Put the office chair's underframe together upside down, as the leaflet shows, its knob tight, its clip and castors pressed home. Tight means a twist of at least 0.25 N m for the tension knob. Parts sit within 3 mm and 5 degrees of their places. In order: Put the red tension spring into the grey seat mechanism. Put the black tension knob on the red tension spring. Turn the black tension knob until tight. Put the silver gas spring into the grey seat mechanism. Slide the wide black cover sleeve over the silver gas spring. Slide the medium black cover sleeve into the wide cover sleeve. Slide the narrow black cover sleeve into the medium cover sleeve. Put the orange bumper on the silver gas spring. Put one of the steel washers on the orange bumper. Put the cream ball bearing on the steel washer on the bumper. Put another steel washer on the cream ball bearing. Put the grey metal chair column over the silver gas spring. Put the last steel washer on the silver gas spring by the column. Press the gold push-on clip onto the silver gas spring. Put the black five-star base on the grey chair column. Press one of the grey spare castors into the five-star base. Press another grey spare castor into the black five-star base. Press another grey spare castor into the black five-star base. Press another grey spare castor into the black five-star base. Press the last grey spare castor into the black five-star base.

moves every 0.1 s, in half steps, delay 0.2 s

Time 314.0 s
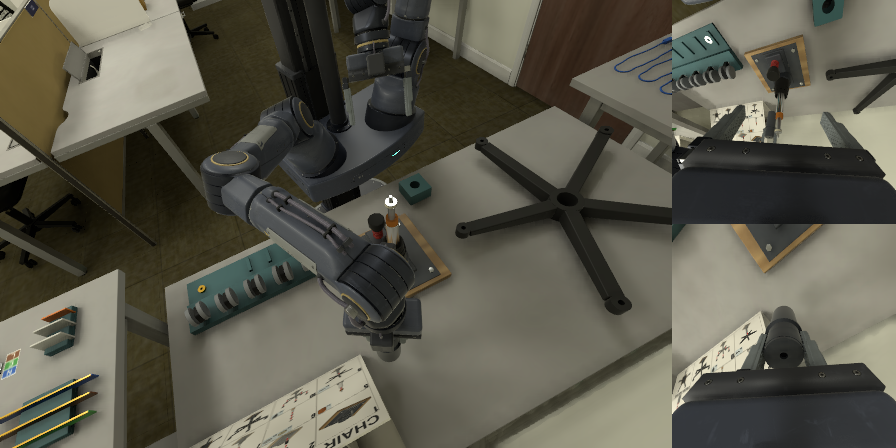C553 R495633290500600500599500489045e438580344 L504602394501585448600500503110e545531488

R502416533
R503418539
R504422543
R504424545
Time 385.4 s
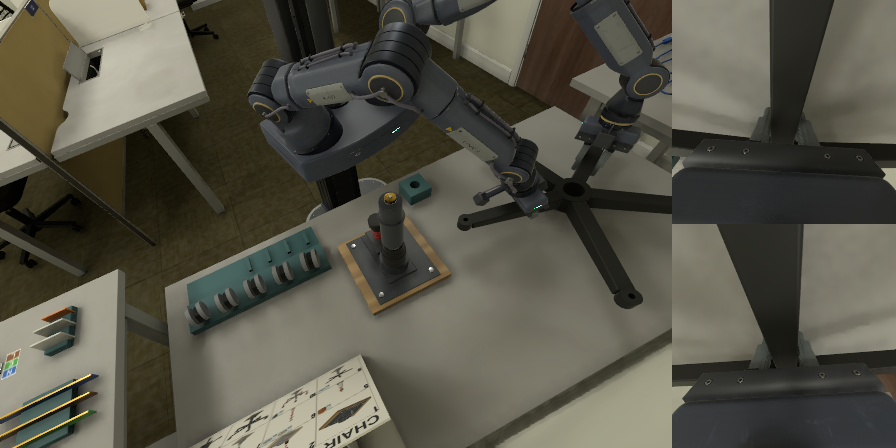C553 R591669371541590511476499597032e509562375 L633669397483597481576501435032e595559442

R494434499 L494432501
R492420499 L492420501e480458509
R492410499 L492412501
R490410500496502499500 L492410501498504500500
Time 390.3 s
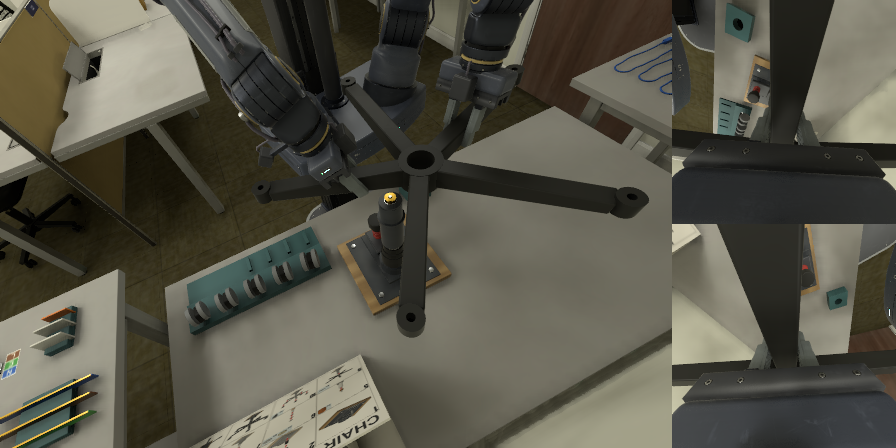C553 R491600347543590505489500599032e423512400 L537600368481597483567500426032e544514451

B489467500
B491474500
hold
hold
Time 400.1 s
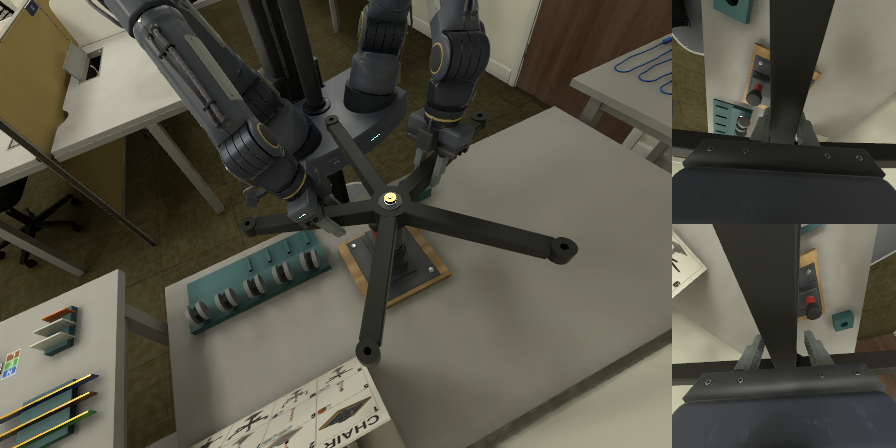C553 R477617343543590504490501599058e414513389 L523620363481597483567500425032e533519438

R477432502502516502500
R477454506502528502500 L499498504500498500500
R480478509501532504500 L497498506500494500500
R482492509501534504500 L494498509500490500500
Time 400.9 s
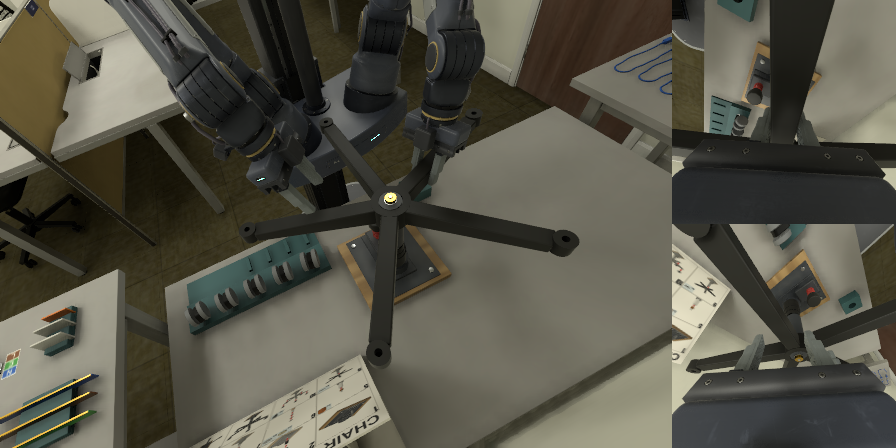C553 R469601344538592493521499598058e403512405 L522620364482597481571500430032e532518439

R480498511502534502500 L490496512500486500500
R482500511503534505500 L490498510498486500500
R482498511503534505500 L490498508498488500500
R480496511501534504500 L493496507500490500500
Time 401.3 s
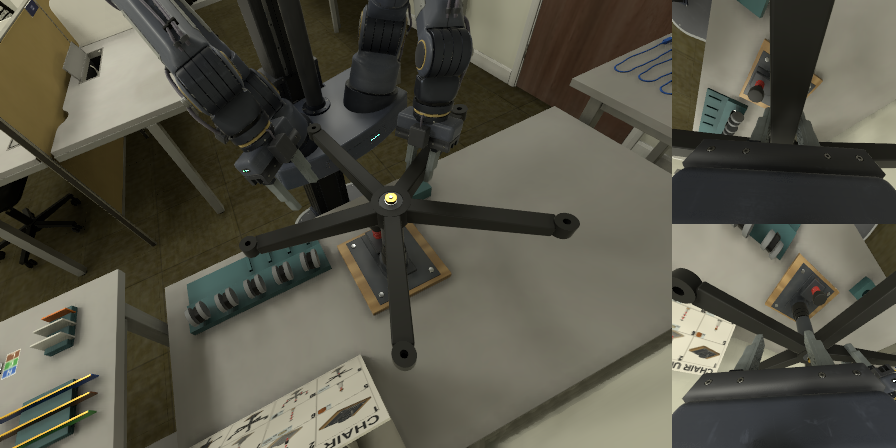C553 R464601346533593484548498588058e399513411 L519620367484597479580500440032e528516441

R480496511501534504500 L495496505500494500500
R479500513503534505500
R482506511503534505500
R482520511502534502500 L500496502
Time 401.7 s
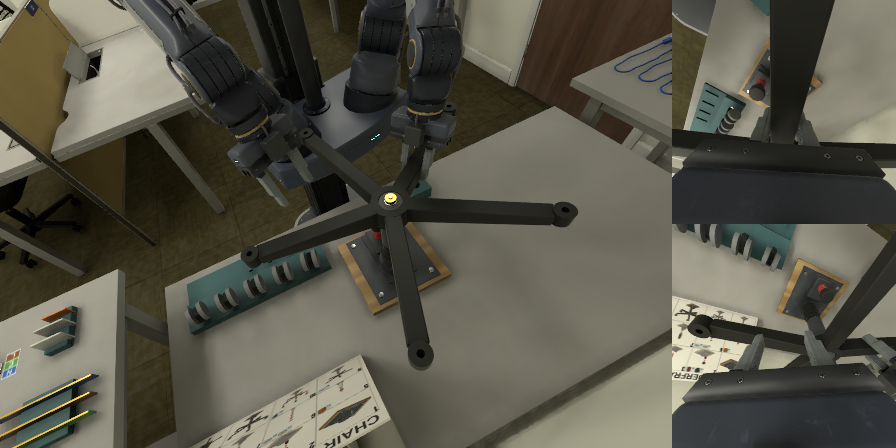C553 R459600348525594478569499573058e398513415 L518620368486597478583500445032e527515442

R485548505502534502500
R488574500500532502500
R491588496500528502500
R491592496500524500500
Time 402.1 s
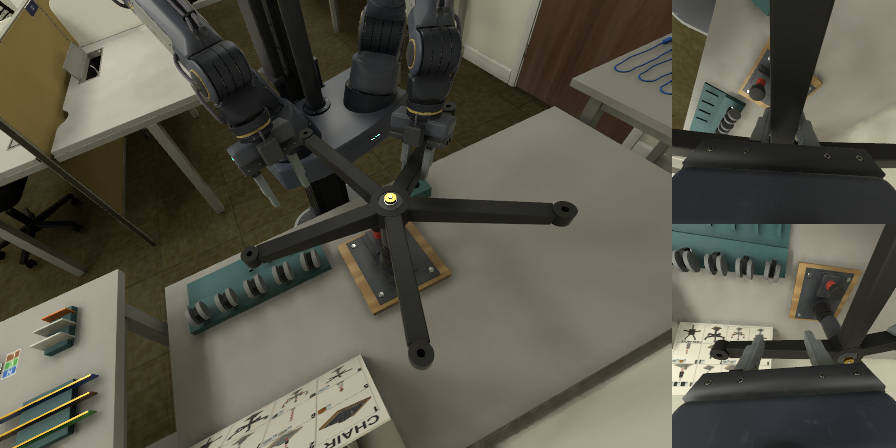C553 R456608349517595475585499553058e401512412 L518620368486597478583500445032e527515442

R493592495500522500500
R493592495500522500500
R492582499498520500500
R491574502498516500500
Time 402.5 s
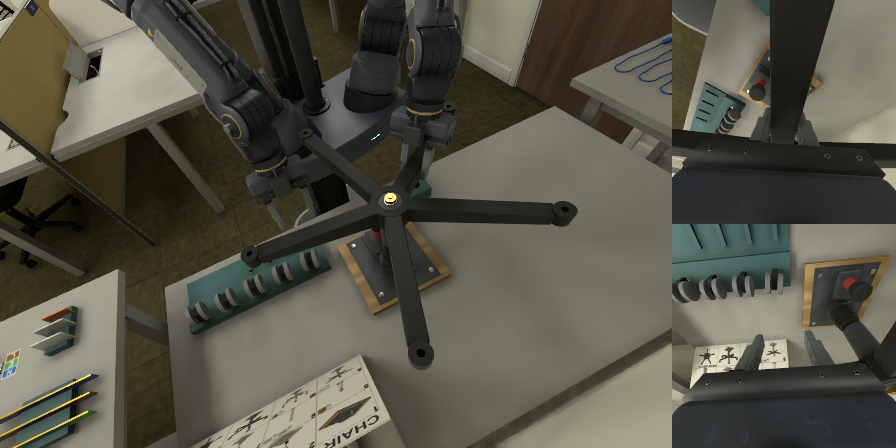C553 R454628347511595473593500537058e410513393 L518620368486597478583500445032e527515442

R489564504500512500500
R489562506
R490562508500504500500
R490562510
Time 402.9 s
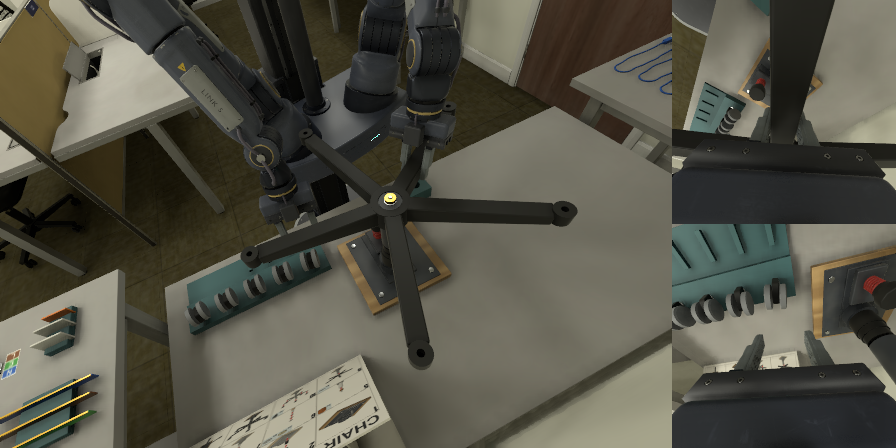C553 R452644347508596472596500527058e419518376 L518620368486597478583500445032e527515442

R492556509
R495542507
R499526504
R500512502498500500500
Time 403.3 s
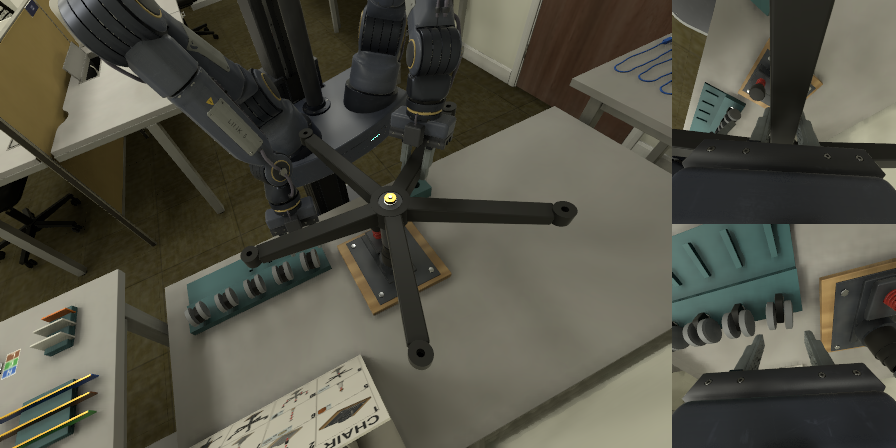C553 R450656349508596472597500526058e419526364 L518620367486597478583500445032e527515442

hold
hold
hold
hold
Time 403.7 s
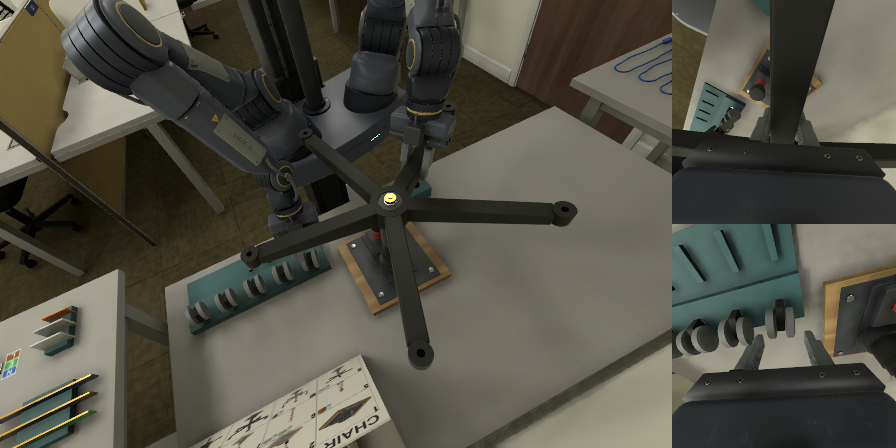C553 R450660349508595471597499525058e418531359 L518620367486597478583500445032e527515442

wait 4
R499506504
R497514504498502500500
R498522502
R498528502498502500500
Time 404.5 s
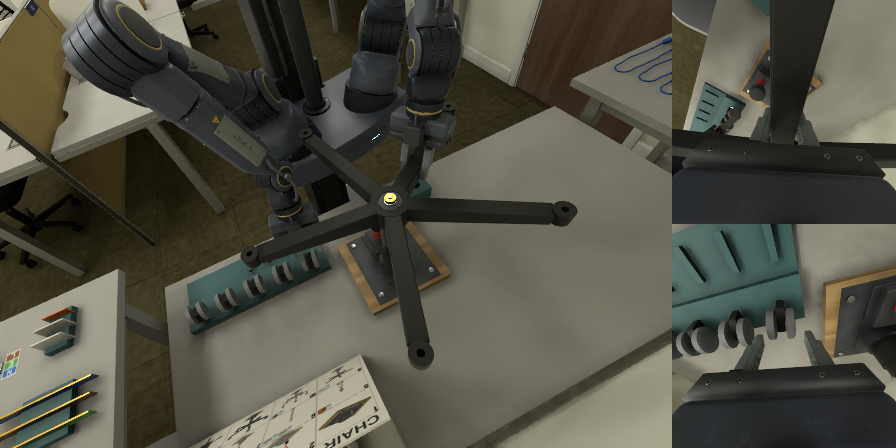C553 R450662349508595471597500525058e418533357 L518620368486597478583500445032e527515442

R498530502
R497530504500502502503e505536470
R499524504
R500520502
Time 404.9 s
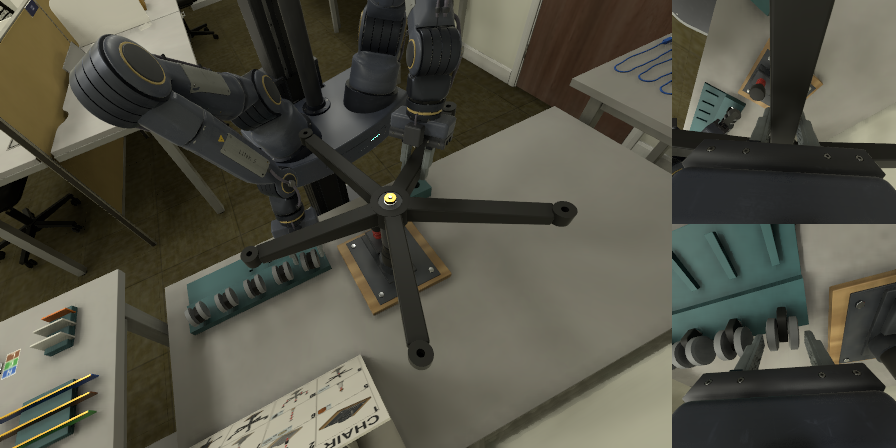C553 R449668349507595470597500523058e417541350 L518620367486597479583500445032e527515442

R500520502
R500518502498500500496
R500514502
R500508502
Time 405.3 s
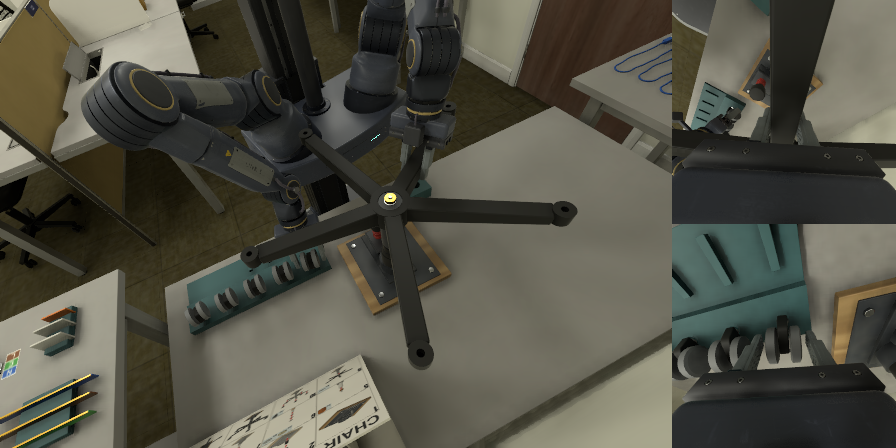C553 R449673349507595470597500523061e417547346 L518620368486597479583500445032e527515442

hold
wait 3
R500500502
hold
hold
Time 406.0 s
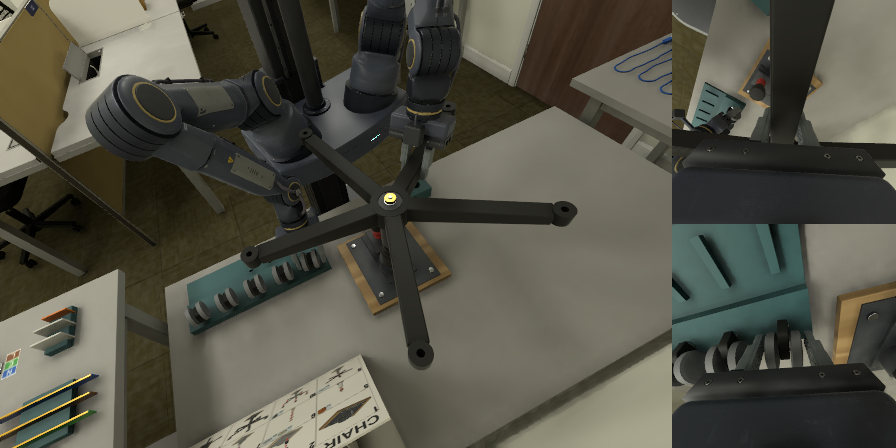C553 R449674349507595470597500523056e416549345 L518620368486597479583500445032e527515442

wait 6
R500498502500500500460
R500498502500500500460
R500498502500500500460
R502498502
hold
R502498502500500500460
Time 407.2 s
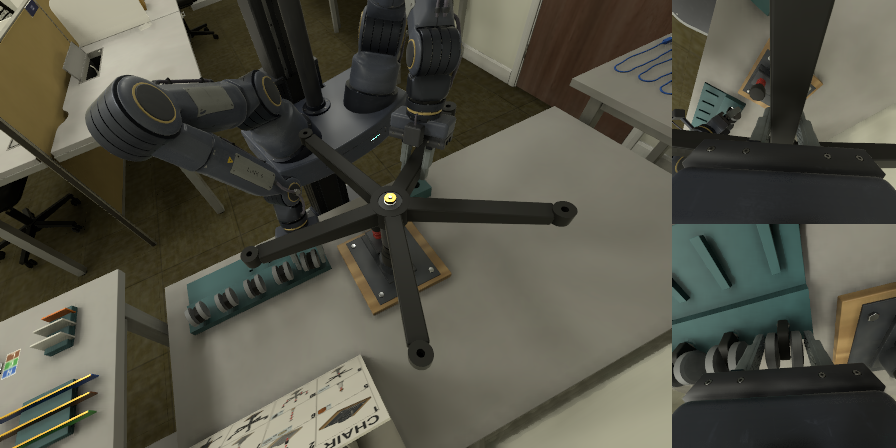C553 R449674349507595470597500523045e416549345 L518620368486597479583500445032e527515442

R500498502500500500490
R500498502500500500490
R500498502500500500490
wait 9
R500488502
R500474502e507470518
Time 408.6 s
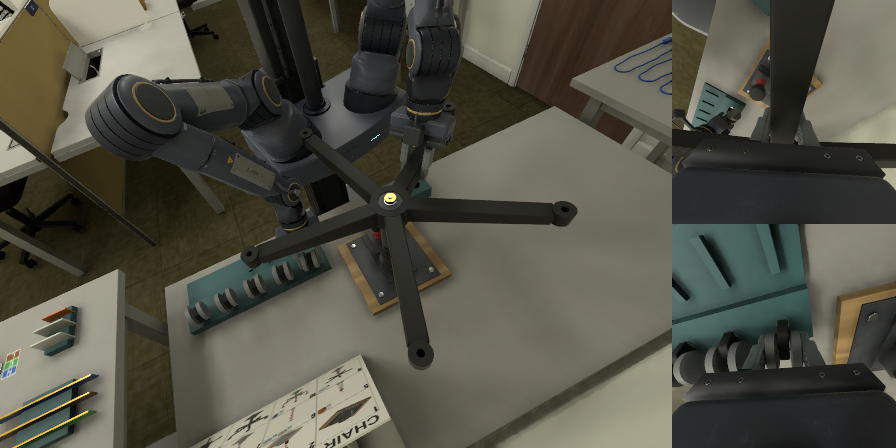C553 R449674349507595470597500523043e416549345 L518620368486597479583500445032e527515442

R502462502
R502454502
R502440498
R503430496
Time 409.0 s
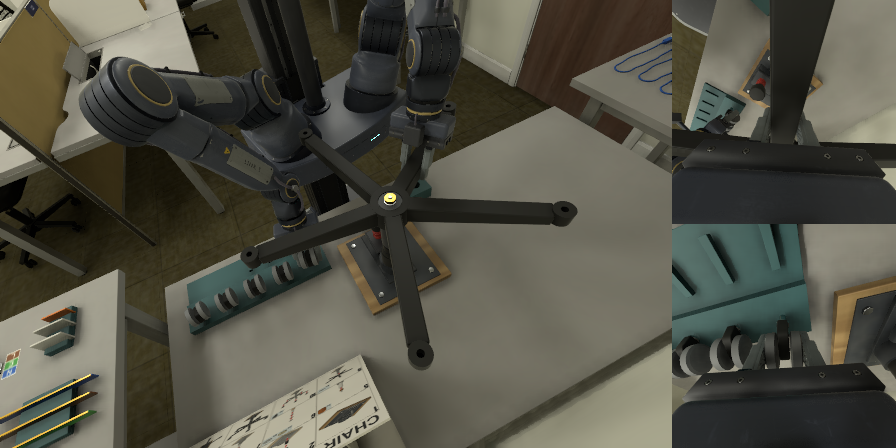C553 R449669349507595470597500523043e417540351 L518620367486597479583500445032e527515442

R503422496e514412592
R505420495
R507420495500498500500
R505430497
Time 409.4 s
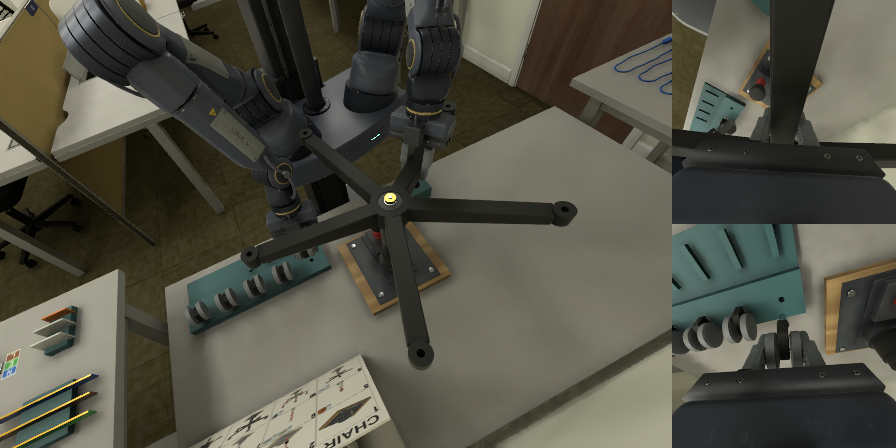C553 R449653348507595470597500523043e419522370 L518620367486597479583500445032e527515442

R505432497498496500500
R502428500500494500500e443480579
R499418504500492500500
R499406506500490500500
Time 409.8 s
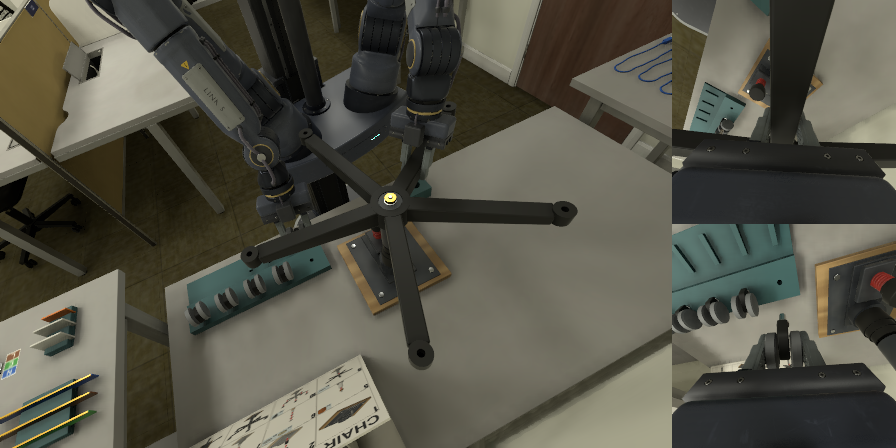C553 R451640347508595469597500525043e416514384 L518620368486597479583500445032e527515442

R503398505502488500500
R505396505502488500500
R503398505502488500500
R499400504500488500500
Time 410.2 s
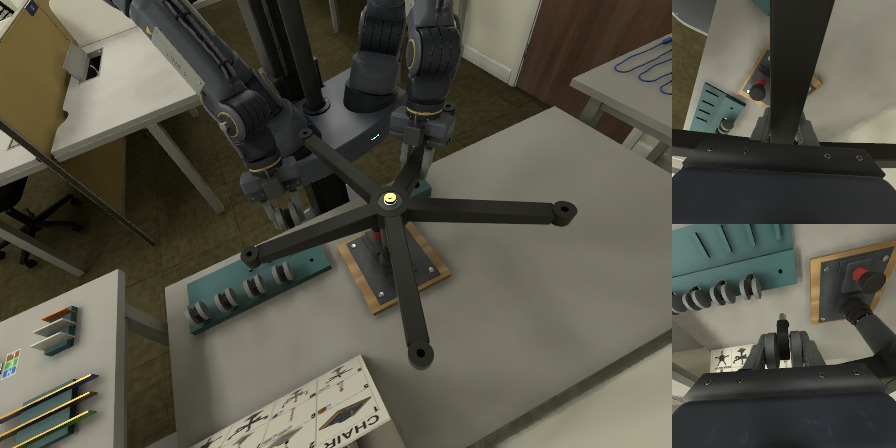C553 R451618347510595470595500533043e402512410 L518620368486597479583500445032e527515442

R498402502500488500500
R494412487500486500500
R486432463500484502500
R480458443500484502500
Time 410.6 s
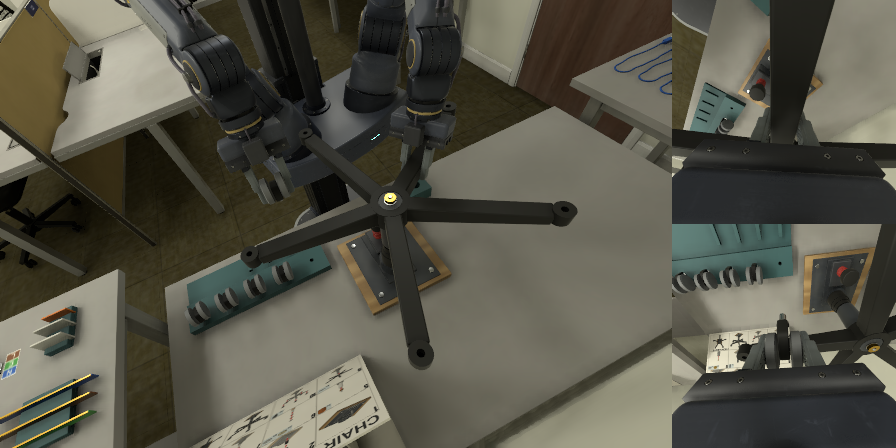C553 R451599347513595471592500540043e396514420 L518620368486597479583500445032e527515442

R478482431500484502500
R476500429500486500500
R473508426500486500500
R470510430498486500500
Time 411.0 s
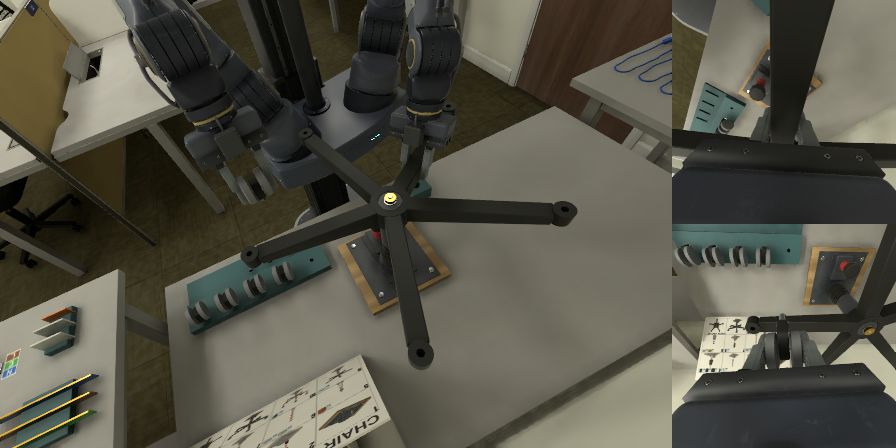C553 R447589334516595474585500552043e399513414 L518620368486597479583500445032e527515442

R471512434498486502500
R478518451498490502500
R490526476
R497528495500498500500
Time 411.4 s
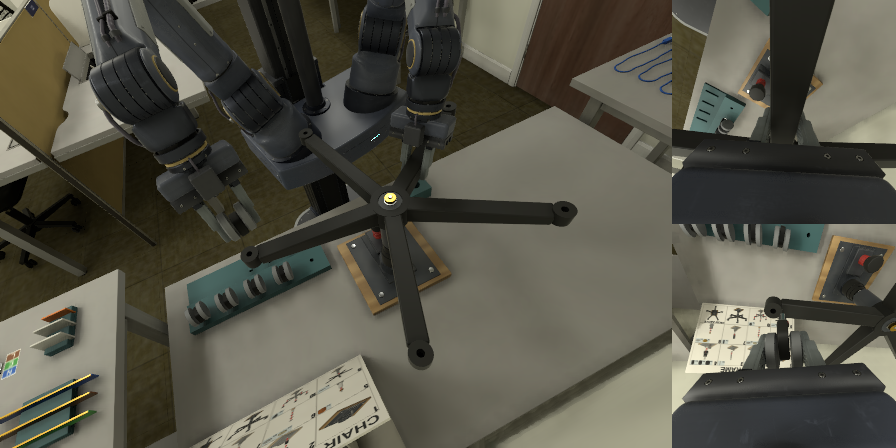C553 R441592319518595475580500561043e405512403 L518620368486597479583500445032e527515442

R500520502
R502512502
hold
hold
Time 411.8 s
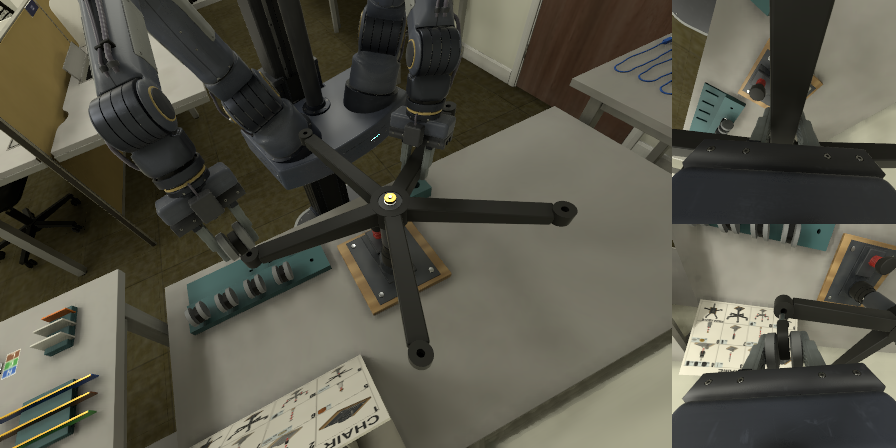C553 R440598317519595476579500562043e406512400 L518620368486597479583500445032e527515442

R499498504
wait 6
R504498503
R506502503
R506504503
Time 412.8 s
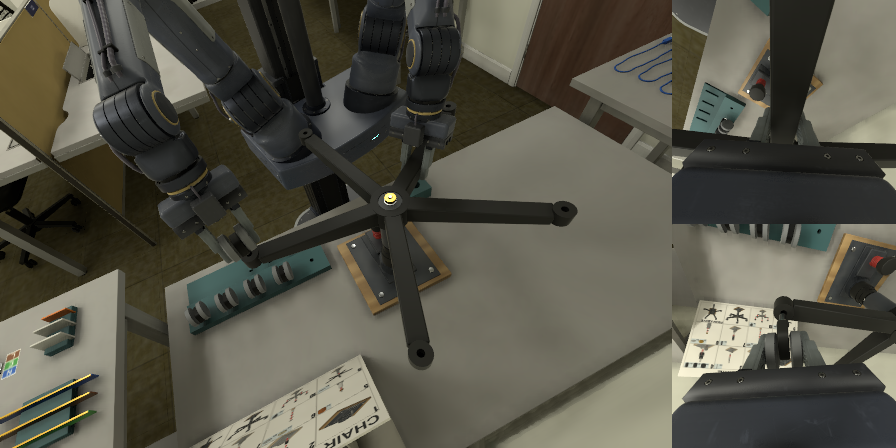C553 R440598317519595476579500562043e406512400 L518620368486597479583500445032e527515442

R504504503
R502504502
R499506504
R499506504
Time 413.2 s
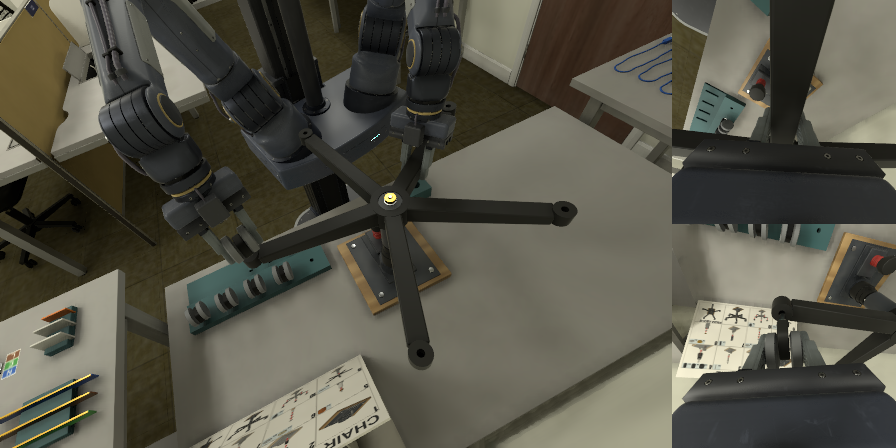C553 R441600317519595476579500562043e407512399 L518620368486597479583500445032e527515442

R499508504
R500510502
R500510502 L500498502
R500508502
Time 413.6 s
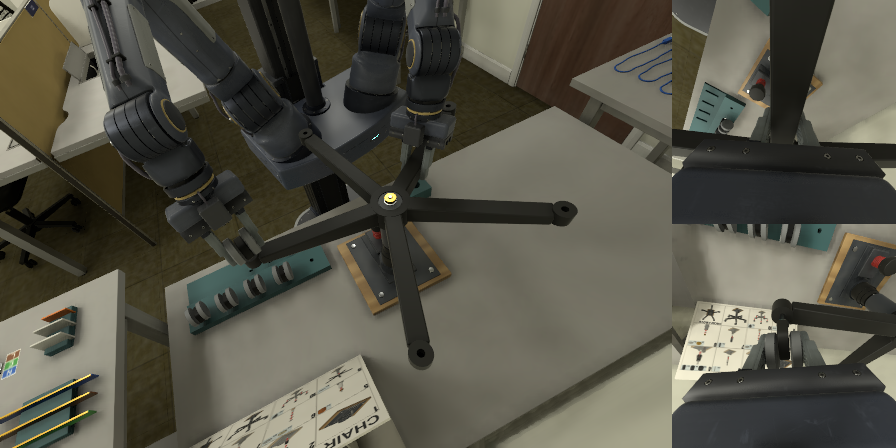C553 R441602317519595476579500562043e407512399 L518620368486597479583500445032e527515442

R500504502
hold
hold
R501498504
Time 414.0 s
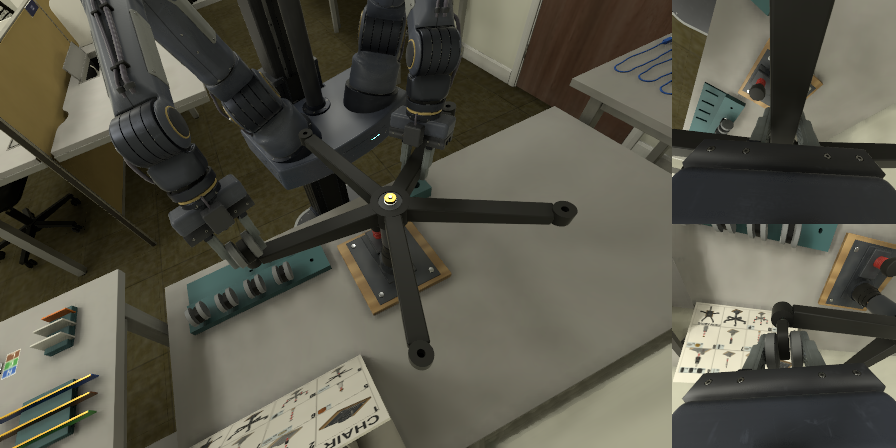C553 R441604317519595476579500562043e408512398 L518620367486597478583500445032e527515442

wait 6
R500500502
R500502502
R499504504
R499504504
R500504502
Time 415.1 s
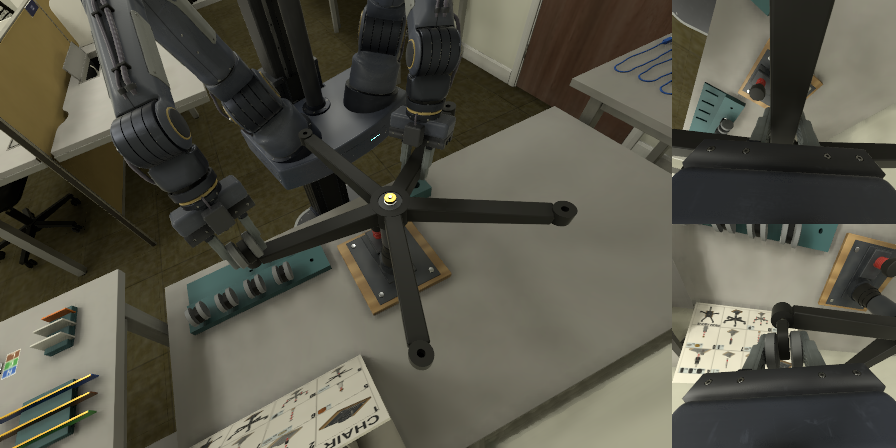C553 R441604317519595476579500562043e408512398 L518620367486597478583500445032e527515442

hold
R502502502
R501504504
R499506504
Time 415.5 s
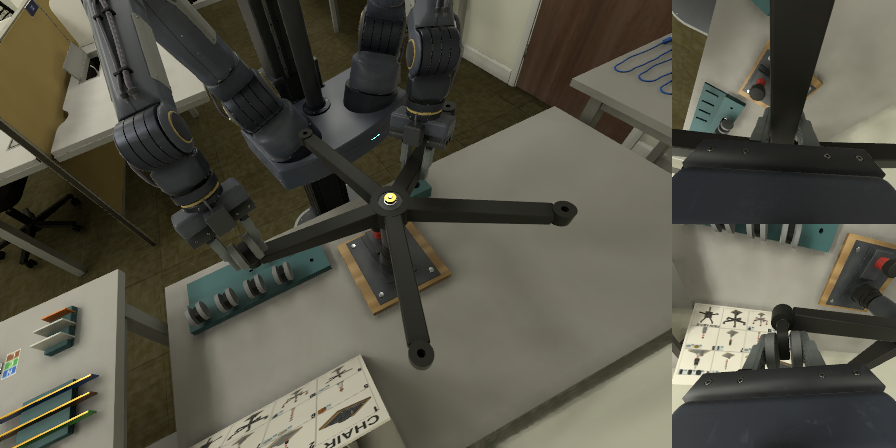C553 R440605317519595475579500562043e408512397 L518620367486597479584500445032e527515442

R502506502 L500498502498500502500
hold
hold
hold
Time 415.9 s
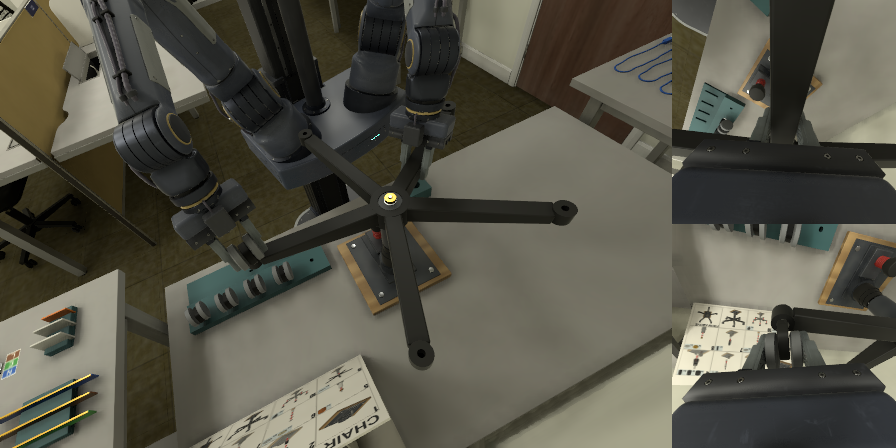C553 R440606317521595475578499562043e408512397 L518620368487597479584499445032e526515442

hold
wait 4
R501498504
R501494504
R501492504
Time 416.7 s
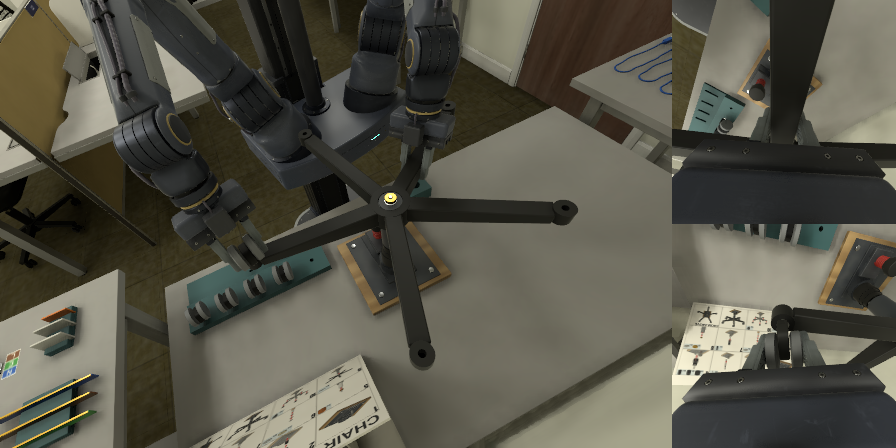C553 R440605317520595475579499562043e408512397 L518620367486597479584500445032e526515442

R501490504
hold
R499492504
hold
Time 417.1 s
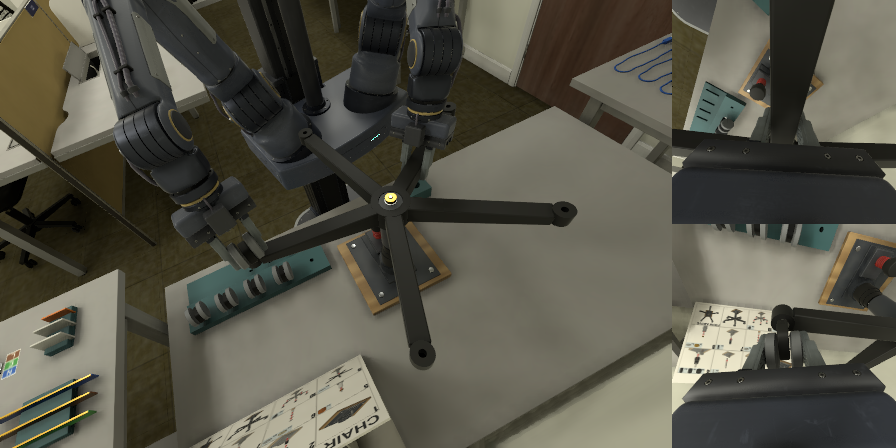C553 R441604317519595475579500562043e408512398 L518620368485597479584501445032e527515442

hold
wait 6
R499494504
R501490504
R501490504
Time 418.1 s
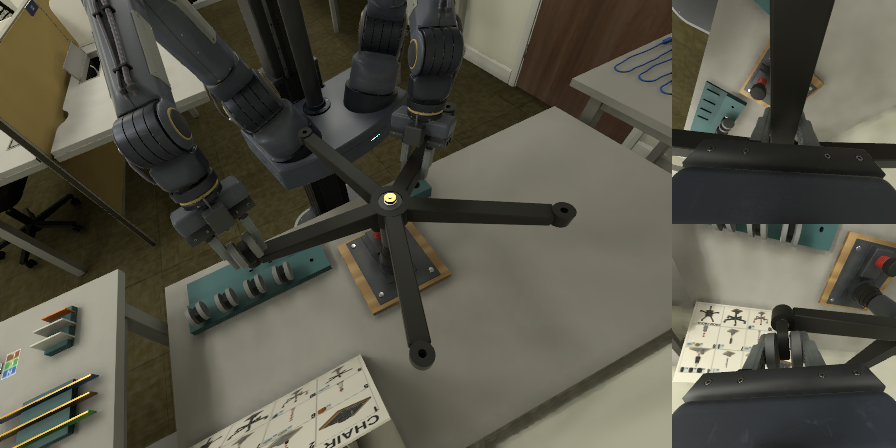C553 R441604317519595475579501562043e407512398 L517620368484596479584501445032e527515442

R501490504
hold
hold
hold
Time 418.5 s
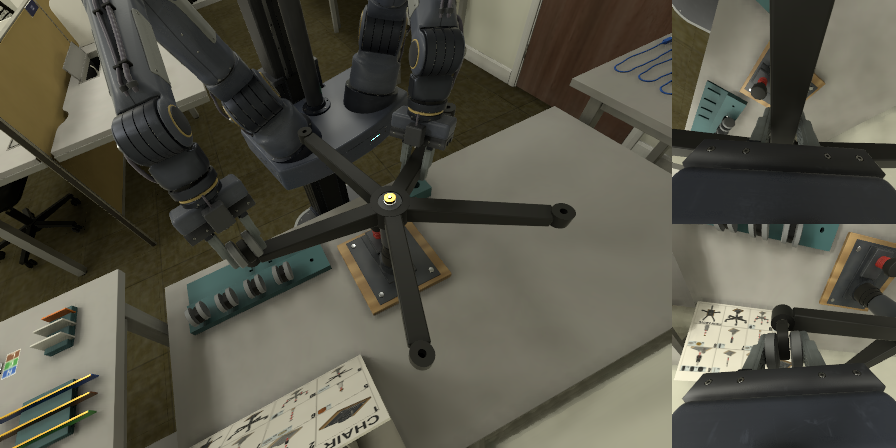C553 R441603317518595475579502562043e407512398 L517620367483596479584502445032e528515442

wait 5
R501498504
R499504504
R499506504
R499506504
hold
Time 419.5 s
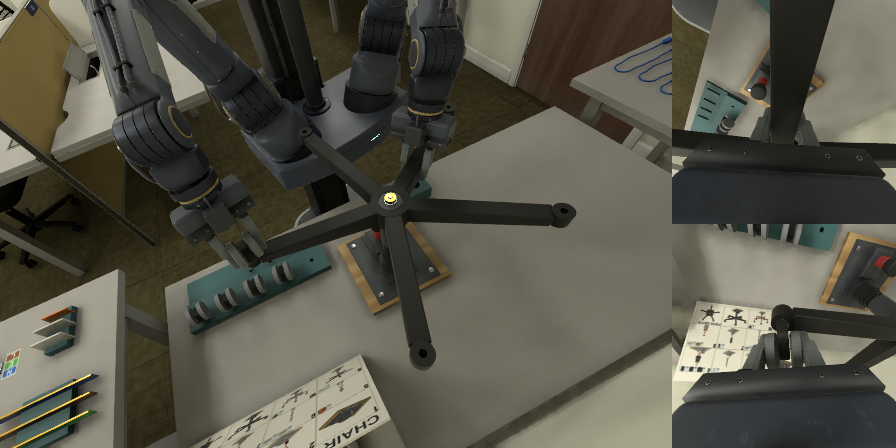C553 R441604317519595475579500562043e408512398 L518620367485596479584501445032e527515442

hold
hold
R501498504502500502517
hold
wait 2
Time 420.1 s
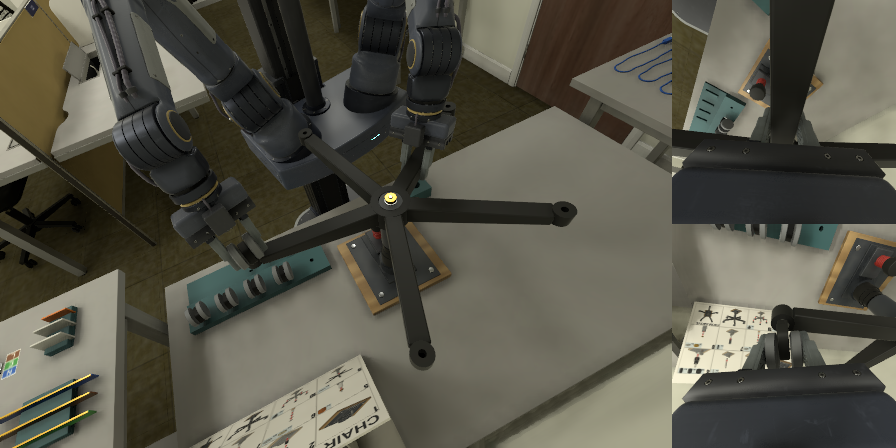C553 R441605317520595475579500562043e408512398 L518620367486597479584500445032e527515442

hold
hold
hold
hold
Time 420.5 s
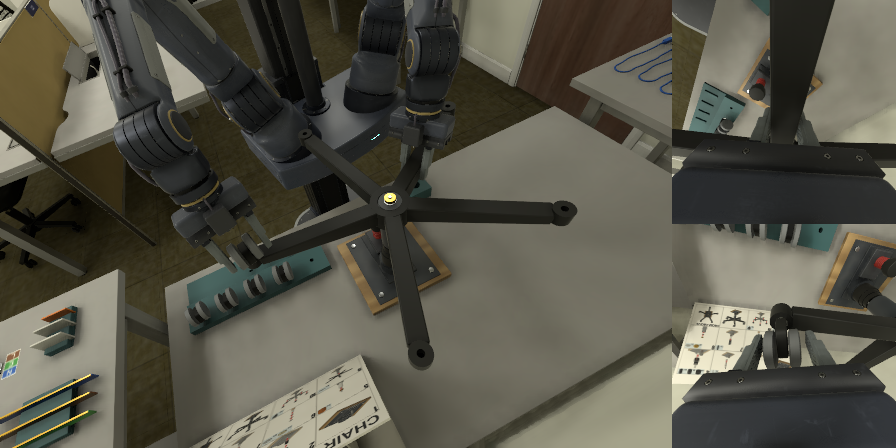C553 R441605317519595476579500562060e408512397 L518620367486597478584500445032e527515442

R489490518
R475480534
R462474554498504500500
R458480565496510499503
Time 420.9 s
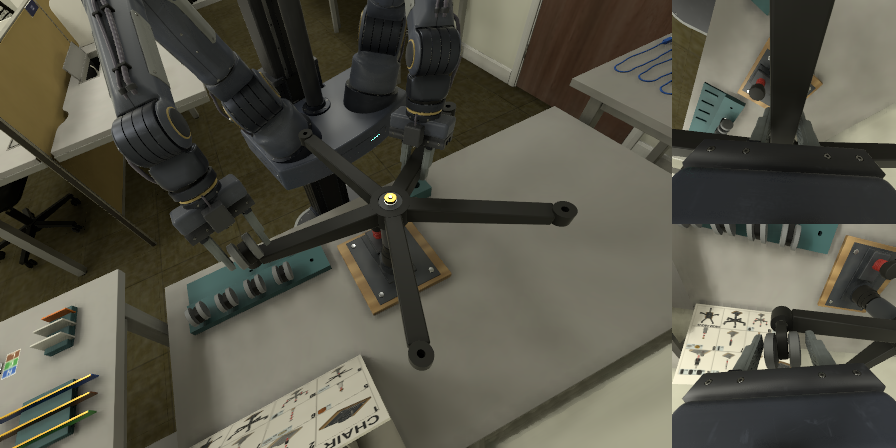C553 R438603320519595475579500562060e406512402 L518620367486597478583500445032e527515442

R465504567494520497500
R477534559493526495500
R488562545493526495500
R494578531493524495503
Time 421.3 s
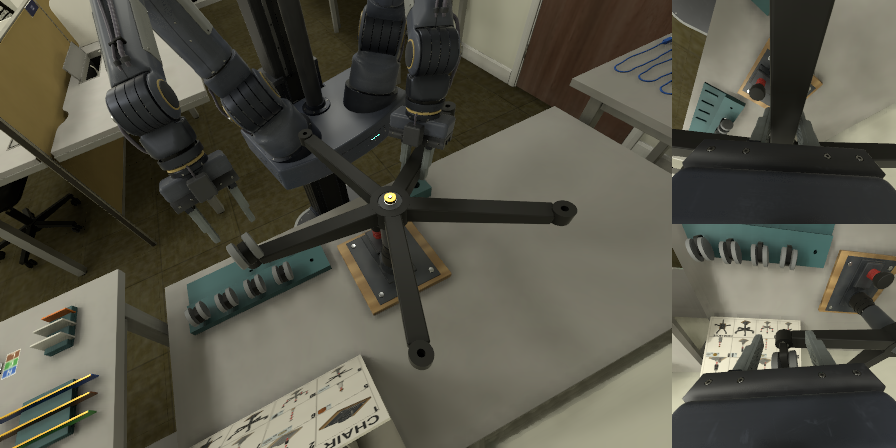C553 R431603332518594470585501553060e400512415 L518620368486597478584500445032e527515442

R498588520494520497495
R500586512494514499500
R501568506494508499500
R501546504496504499500
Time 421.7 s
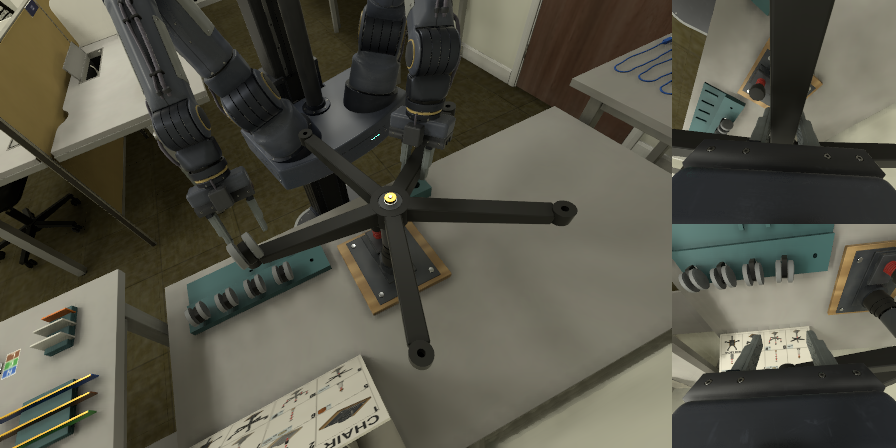C553 R430622338515591462593500538058e404511410 L518620367486597478583500445032e527515442

R499534504498504500500
R498532502498504500500
R500532502498504498500
R503530505e524504458
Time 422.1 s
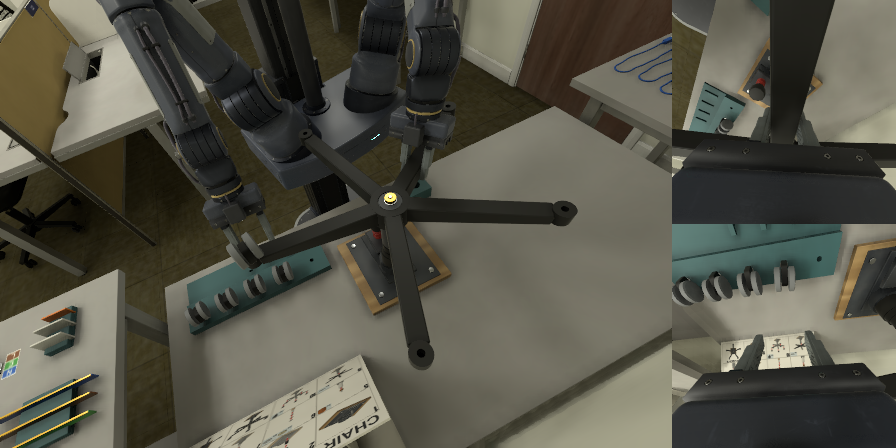C553 R430632338514591460594500535058e407512400 L518620367486597478583500445032e527515442

R503522507e539500464
R503514505e554496471
R500510502498502500500
R499512504
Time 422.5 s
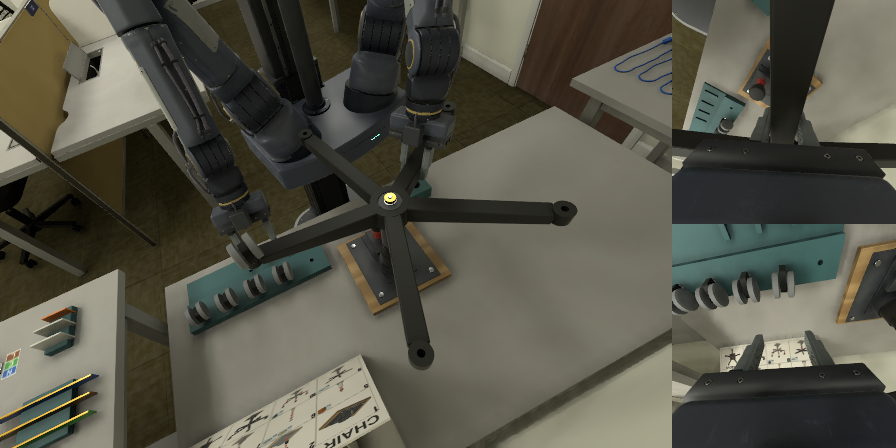C553 R431637338515590460594500534058e414512392 L518620367486597478584500445032e527515442

R498514502
R500514502500502502500e533506474
R500514502
R501514504
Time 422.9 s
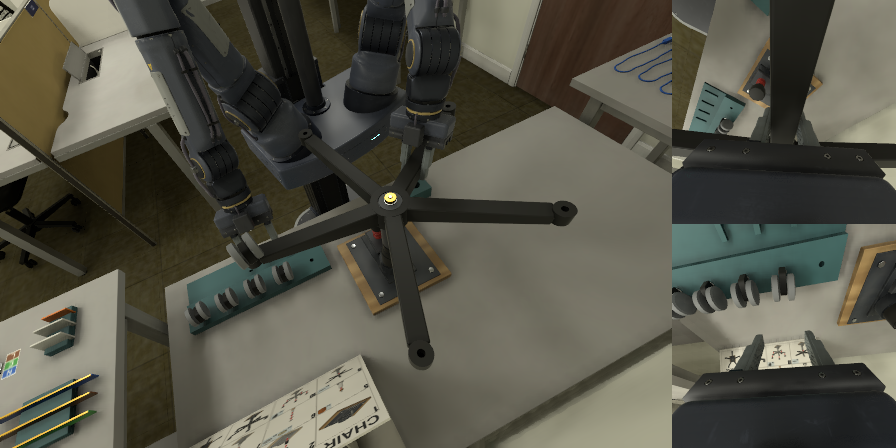C553 R431640338514590459595500533058e423513386 L518620367486597478583500445032e527515442

R499522504498500500500
R499544506
R501560508498502500500
R501562508
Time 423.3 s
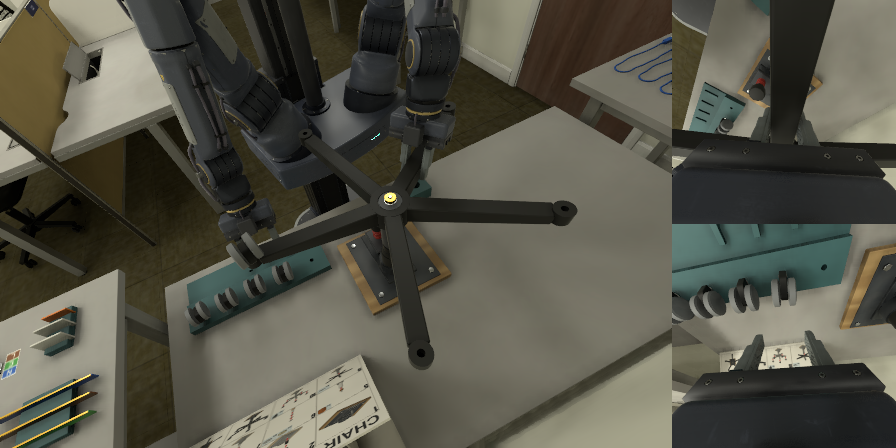C553 R431647339514590458595500532058e434518376 L518620368486597478584499445032e527515442

R500556510
R501542508
R501526506
hold
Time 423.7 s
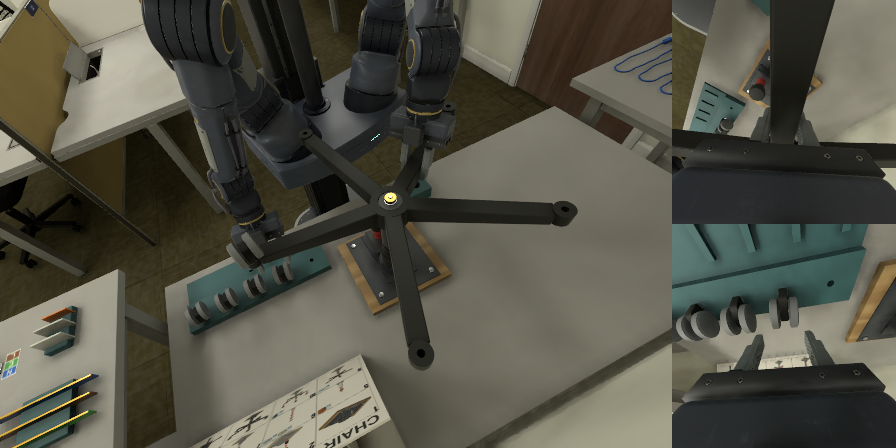C553 R431659340514590458595500532058e447532359 L518620367486597478583500445032e527515442

R500500502
hold
hold
hold
hold
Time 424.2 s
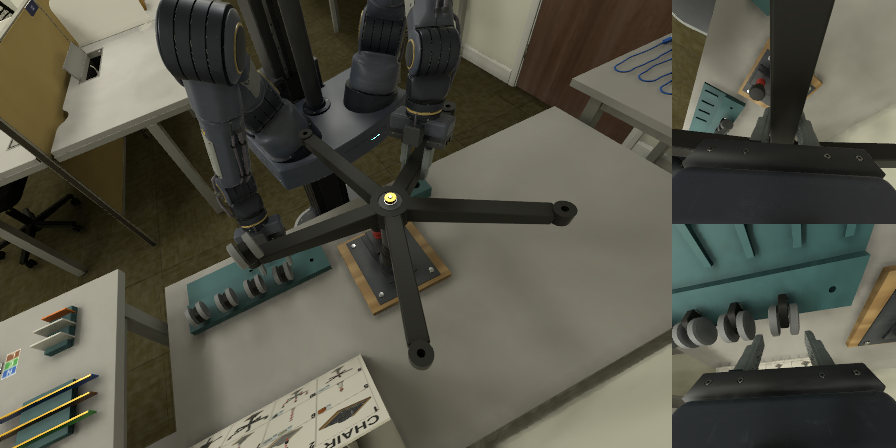C553 R431660340514590458595500532058e448534357 L518620367486597478583500445032e527515442

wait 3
R502506502
R502516502502500500500
R501526504
R503530505500498500503
R501530504
